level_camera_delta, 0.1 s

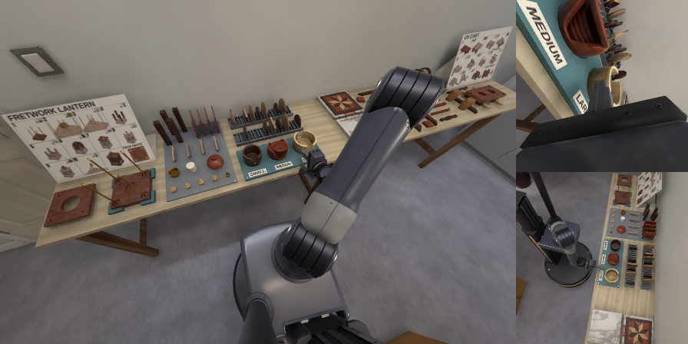R 209 616 500, -30 33 90, -11 -94 31, 0. Base. Head -12 57. Camera 1486, 0 84 54, 100 0 0

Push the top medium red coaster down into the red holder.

R459494487505500502500 B500500500
